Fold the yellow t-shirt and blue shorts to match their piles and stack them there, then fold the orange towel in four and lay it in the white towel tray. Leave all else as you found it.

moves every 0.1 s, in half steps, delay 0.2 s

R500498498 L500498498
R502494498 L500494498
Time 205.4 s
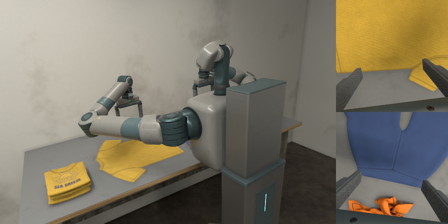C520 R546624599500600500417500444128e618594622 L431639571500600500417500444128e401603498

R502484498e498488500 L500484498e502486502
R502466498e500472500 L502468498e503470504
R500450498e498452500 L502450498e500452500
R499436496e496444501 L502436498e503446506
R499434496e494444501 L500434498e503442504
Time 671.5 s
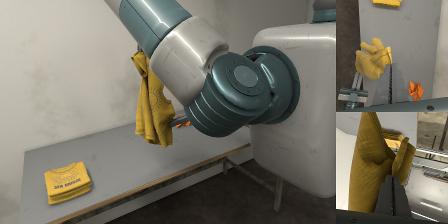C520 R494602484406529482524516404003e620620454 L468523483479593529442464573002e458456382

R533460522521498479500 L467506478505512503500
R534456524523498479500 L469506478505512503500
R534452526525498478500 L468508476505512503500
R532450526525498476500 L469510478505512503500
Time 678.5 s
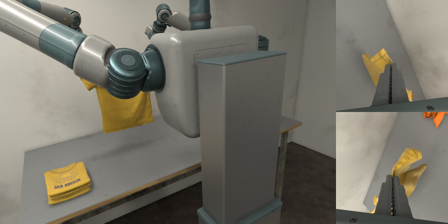C520 R466544576461585537562553442003e566526569 L392545534490585552484447583002e376477417

hold
hold
hold
hold
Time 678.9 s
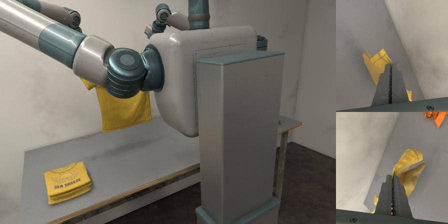C520 R467544575461584537562554442003e566526569 L392544534490585552484447583002e376477417

hold
hold
hold
hold
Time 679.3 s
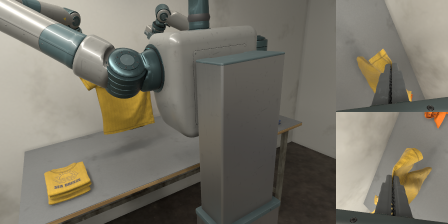C520 R466544576461585537562553442003e566526569 L392545535490585552484447583002e376477417

hold
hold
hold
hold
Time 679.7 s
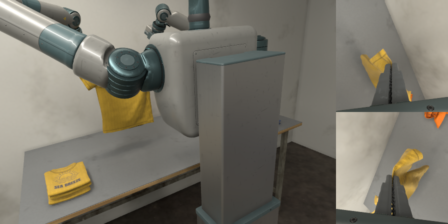C520 R466544576461585537562553442003e566526569 L392544535490585552484447583002e376477417

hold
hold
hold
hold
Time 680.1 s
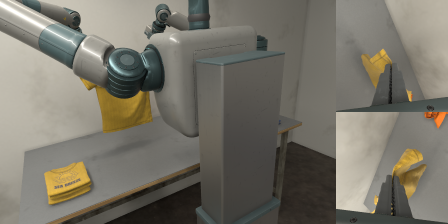C520 R466544576461585537562553442003e566526569 L392544535490585552484447583002e376477417

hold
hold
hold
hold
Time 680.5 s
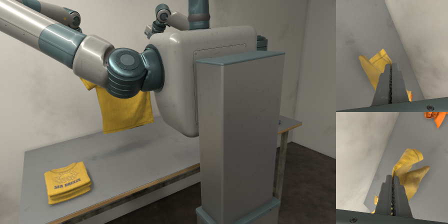C520 R466544576461585537562553442003e566526569 L392544535490585552484447583002e376477417

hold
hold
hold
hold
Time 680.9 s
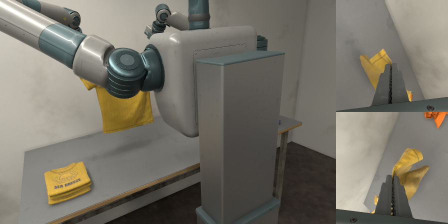C520 R466544576461585537562553442003e566526569 L392544535490585552484447583002e376477417

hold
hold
R503500508 L503498508
R502502518502498500500 L503500520500502502500
R504504528502496500500 L502502530502502502500
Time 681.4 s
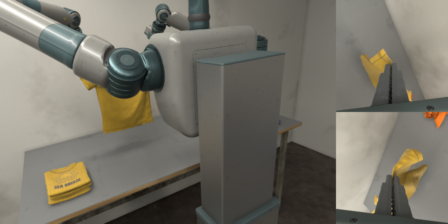C520 R466544576461585537562553442003e566526569 L392544535490585552484447583002e376477418

R505504534504496501500 L503502536503504504500
R505504538504496501500 L501502538505504503500
R505506540504496501500 L502504540
R504508542506496501500 L500508542505504503500
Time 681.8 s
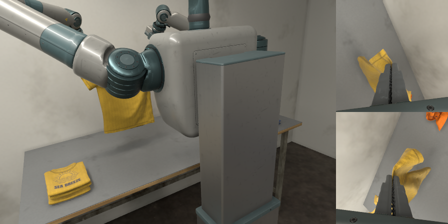C520 R466545581461584537563554444003e568527570 L392545540490584553486446583002e377477423

R502510544506494501500 L498508547505504505500
R501514548506494501500 L497510549505504505500
R499516551506494501500 L495512549505504505500
R497518549506494501500 L495516549505504505500e511510549
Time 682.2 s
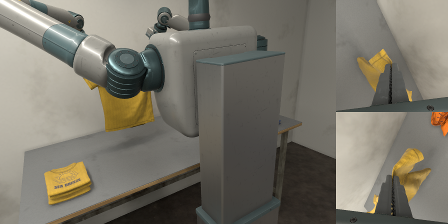C520 R466547588459583538564556447003e570529570 L391547547489583555488444582002e378479429

R492520547506494501500 L491518550505506505500e511512549
R486522546506494501500 L486520548505506505500
R483524549506494503500 L483524549505506505500
R477528552508494503500 L475526552505504505500
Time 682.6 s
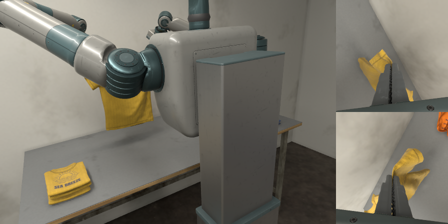C520 R465550597458582539566557451003e571532570 L390550556488582557492442581002e379480436

R473532554508494503500 L471530556507504505500
R469538557508494503500 L469536557507504505500
R469544555508496503500 L469544557507506505500
R472550548508496503500 L473550550507506507500
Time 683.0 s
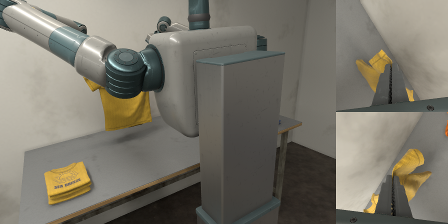C520 R461555606455580541567560456003e569535569 L385555566488580559496440580002e379485443

R479552539508496503500 L476552544507506507500
R489556524508494503500 L485556526507504507500
R497560506508494503500 L495560511507504505500
R505564493510494503500 L505566493507506505500e483552506
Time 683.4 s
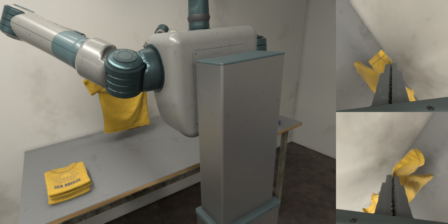C520 R456564614453578543567562460003e567541569 L380563574487578562501438578002e379492449

R511566480510494503500 L510566483507506507500e477554495
R516562470 L515564474507506505500e479548491
R519556463506496501500 L519556465507504505500
R524548456504496499500 L526550456505504503500
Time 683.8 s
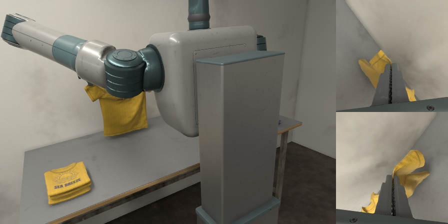C520 R457575613451574545568565466003e572549568 L381575574486575565505435576002e376500448

R527544450504494499500 L531546447503504504500e476542473
R529540446504494499500 L533544445503504504500e474552471
R531542445506496501500 L531540445503504504500e473554467
R527540448504496501500 L529540448503504504500e478548471
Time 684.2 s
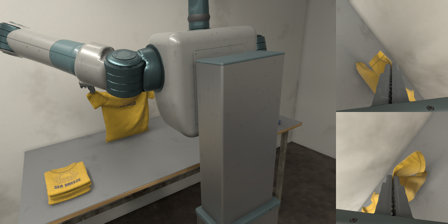C520 R460584606449573546568566470003e578554567 L385583567486573567509433574002e372506443

R528540452504496501500 L528540452503504504500e483540476
R526538456504496499500 L526540456503504504500
R525538458504498499500 L525538458503504504500
R523538461504498499500 L523536459503504504500e485558476
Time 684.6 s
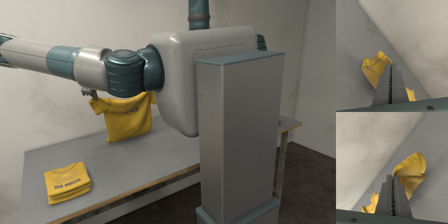C520 R465591598448571547569568473003e585559565 L389591559486571569512432573002e368513438

R521536461504498501500 L523534461505502503500e487556478
R521534463 L521534463e489550481
R519530465504498501500 L520532467505502503500e492542483
R520528469 L520530469e491546481
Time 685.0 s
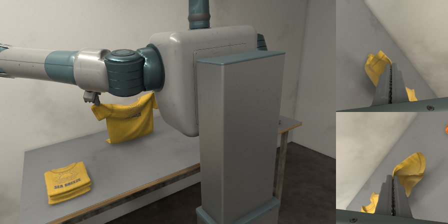C520 R469598592447570548569568476003e589564563 L393597552486570570514432572002e366521433

R518526471 L518528469e494550483
R516524472502498500500 L516524472502502502500e494542485
R515522474 L515522474e496532484
R513518476502498500500e505510493 L513520476502502502500e496530488
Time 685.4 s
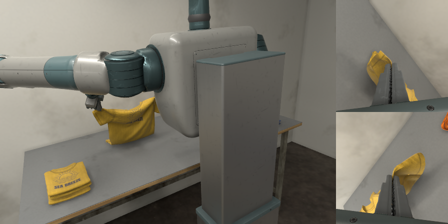C520 R472603587447569549569569477003e592568561 L396602547485569571516431571002e364529429

R511518480502498502500e511508494 L513516480e501532490
R508510487e507504495 L508510487
hold
hold
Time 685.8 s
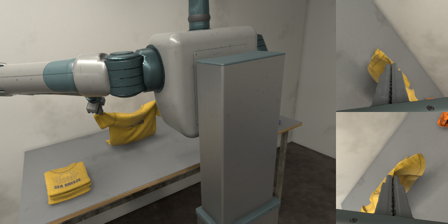C520 R474606583446568549569569479003e594569560 L398606544485568572517430570002e364533427

L502498498
hold
hold
hold
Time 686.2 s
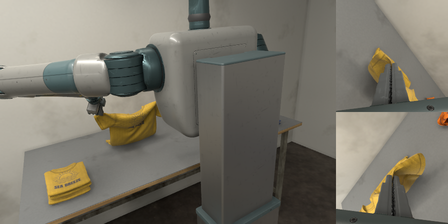C520 R474607583446568549568570479003e595569560 L398606543486568572517430570002e364534427

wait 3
B499500500
B490500500
B475500500
R505494491502500500500 B460500500
B451500500
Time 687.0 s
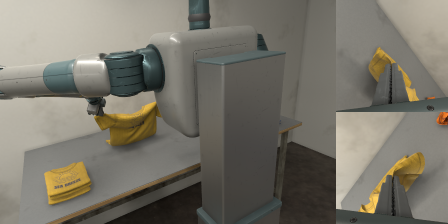C520 R475608580446569549569569478003e597569555 L400608540486569571516431570002e366534422

B447500499
L502498500500500502500 B449500499
B457500500
B470500500
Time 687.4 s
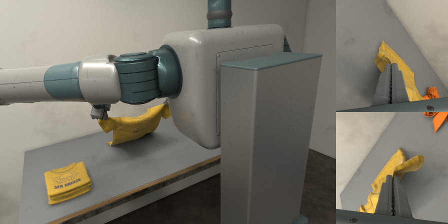C520 R488606558446568550569570479003e608569536 L412605519485568572517430569002e377534403

B486500500
hold
L498502502
R502498500
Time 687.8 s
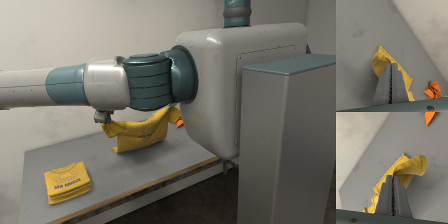C520 R492607552446568550569570479003e612569529 L416606513485568572517430570002e381534397

hold
hold
hold
hold
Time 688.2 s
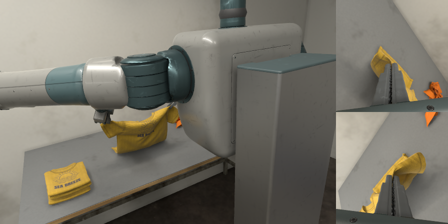C520 R492606552446568549569570479003e612569529 L416606513485568572517430570002e381534396

hold
hold
hold
hold
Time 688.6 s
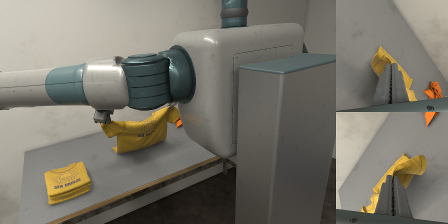C520 R491607552446568549569569479003e612569529 L416607513485568572517430570002e381534397

hold
hold
hold
hold
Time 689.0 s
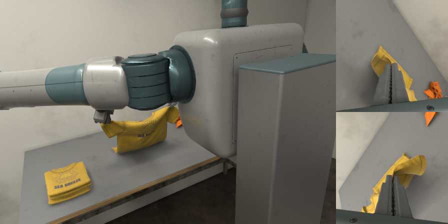C520 R492607552446568549569570479003e612569529 L416606513485568572517430570002e381534397

hold
R502498498
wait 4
R505508493502500502500 L503508494502500502500
R508518487505500503500 L506518487504500501500e501536492
R511528478507498505500 L511530480508502503500e499556478
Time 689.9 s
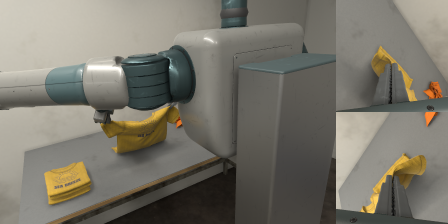C520 R491607552446568549569570479003e612569529 L416606513485568572517430570002e381534396

R513534474507498505500 L513536476510502503500e502576469
R514538472509498507500 L514540472511502505500e503580465
R516540472509498507500 L516542470511502505500e508596456
R517538473509500507500 L519536475511502505500e515614449
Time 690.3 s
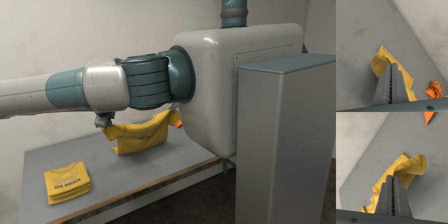C520 R493612549444565551567572482003e615574526 L417612510485565575519428567002e381545392

R513528478507500505500 L517528479508502503500e525626444
R509522481505500503500 L512522484508500503500e535634443
R508518485505498503500 L508518487e543634444
R508518487 L504518485506500501500e553634444
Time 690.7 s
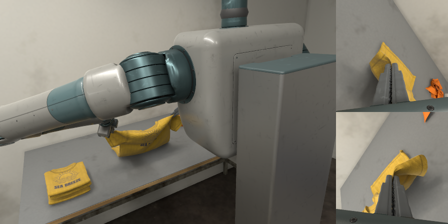C520 R495618545442561554565575485003e619580522 L420618506485561578521425563002e384564383

R508516487505500503500 L506516487506500501500e561632447
R508516487505500503500 L504516485506500503500e574630447
R510520483505500503500 L506518485506500503500e594640449
R512522482505498505500 L505522481508500503500e616648448
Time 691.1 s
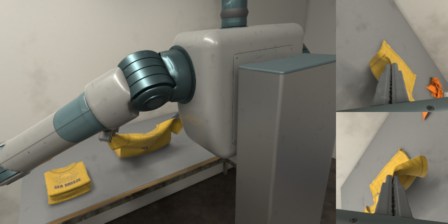C520 R496621543440559555563576487003e621583520 L421621504485559579522424561002e394586374

R513526480507498505500 L507526477508498503500e632648449
R513526480507500505500 L505528475509498505500e637634455
R515530476507500505500 L509532475509498505500e648622457
R518542469507500507500 L514544468513498504500e673618454
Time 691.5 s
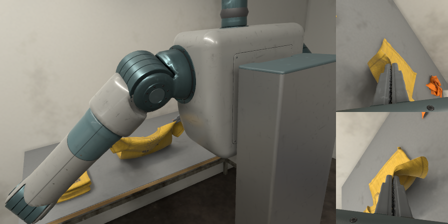C520 R498625540439556556562578490003e624586517 L423625501485556582523422558002e413609365

R523552461510500511500 L519554461515498504500e686606444
R526558454512500513500 L522560453517496504500e673580436
R528558452512500513500 L523558450517496506500e642550434
R524554454512500511500 L524554452515498504500e610528434
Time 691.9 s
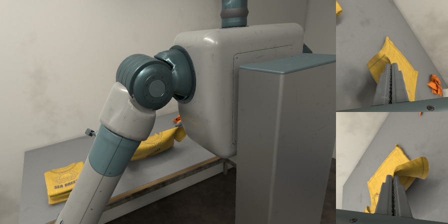C520 R501633535436550558558581493003e628593510 L425633496484550585524418552002e441626356

R523550459510500511500 L522550457513498504500e589516441
R519544461509500509500 L521544461512500502500e578510451
R519540465507500507500 L517540465512500502500e569508458
R516534470507500507500 L516532472510500501500e558506466
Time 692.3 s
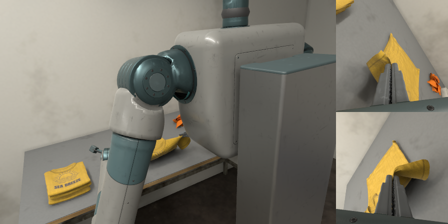C520 R505642528433542561553585498003e633600500 L429642489482542589526415546002e458630345

R513526476 L513524476508500501500e543502476
R508516485 Le526500486
hold
hold
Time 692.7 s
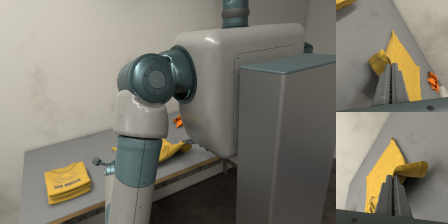C520 R508648523432538563549587501003e635604495 L432647484482537591527413541002e466631340

L502500498
hold
L502498498
hold
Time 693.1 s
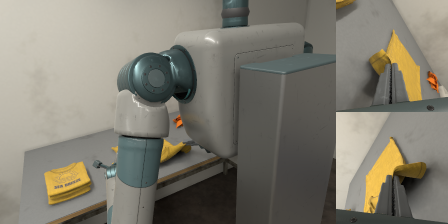C520 R508648523432538563549587501003e636604495 L432648484482537591526413541002e467631340

hold
L498498500
hold
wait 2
R501500494506500501500 L504500497505498505500
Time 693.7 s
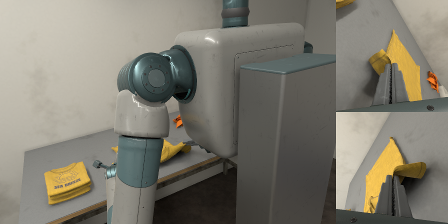C520 R508648523432538563549587501003e636604495 L432648484482537591526413541002e467631340

R501502490512500502500 L507502495509498509500
R502504484519502505500 L513504490514498514500e549504489
R502504482525502505500 L514506488517498518500e557504486
R501506480529502506500 L516508486519498522500e559502486
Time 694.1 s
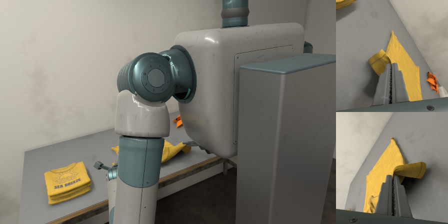C520 R508649522432534565548587506003e636606492 L433648483480533592530412538002e470631339

R501508478533502506500 L516508486522496525500e550500485
R503510475535504507500 L516510484524496527500e538498483
R503510475537506507500 L518510483526494527500
R505508475537506507500 L516508482526494527500
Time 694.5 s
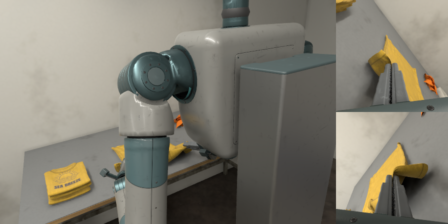C520 R508650519432519570546586521003e634612485 L435650481475519595541413528002e479631337

R505508475535508507500 L516508482526492527500
R505508475531508508500 L516508484524492525500e494498497
R507508477529508506500 L514508484521492521500e484498500
R505506481525506505500 L510506486517494518500e478498501
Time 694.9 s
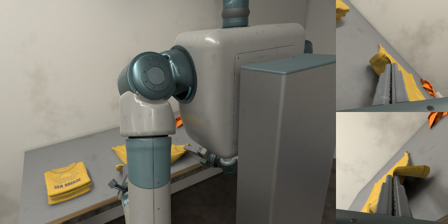C520 R509652515434501575543583536003e631618478 L438652479470500595554417517002e481631335

R504504485521504503500 L506506487512496514500e480500503
R503502490 L505502491507498509500e486500502
L503500494505498505500
L502498498
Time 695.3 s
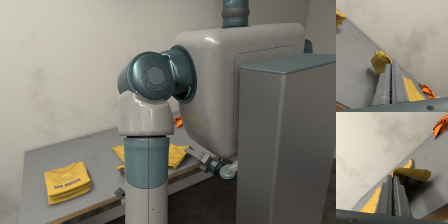C520 R510653513436490577542578545003e627621474 L439653477467490594560421513002e478630335

hold
hold
hold
hold
hold
